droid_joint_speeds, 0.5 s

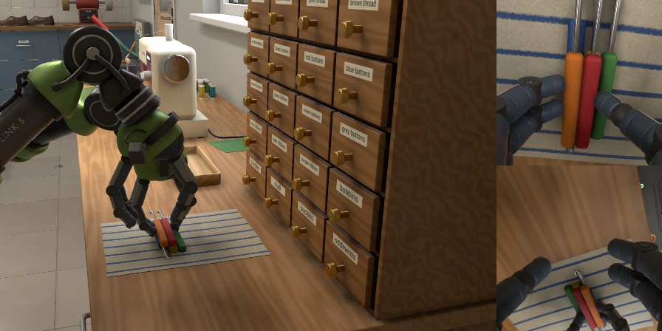R joints -9 -7 136 -15 -92 -161, 427 -194 118, 0 0 -100, -97 26 0, 47, tips 0 -32 145, 12 32 147, -12 32 147. L joints -41 6 107 -25 -81 -142, 460 -44 33, 0 0 -100, 100 1 0, 23, tips 0 21 145, 12 -20 147, -12 -20 147. Torso joints 548. Base. Camera 341 -925 426, 28 91 -31, 96 -30 1

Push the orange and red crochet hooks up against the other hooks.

[0.00, 0.00, 0.00, 0.00, 0.00, 0.00, 0.74, 0.000, 0.013, -0.001, 0.000, -0.009, 0.000, 0.000, -0.009, 0.000, 0.00, 0.00, 0.00, 0.00, 0.00, 0.00, 0.74, 0.000, 0.023, 0.005, 0.000, -0.022, 0.004, 0.000, -0.022, 0.004, 0.000, 0.000, 0.000, 0.000]
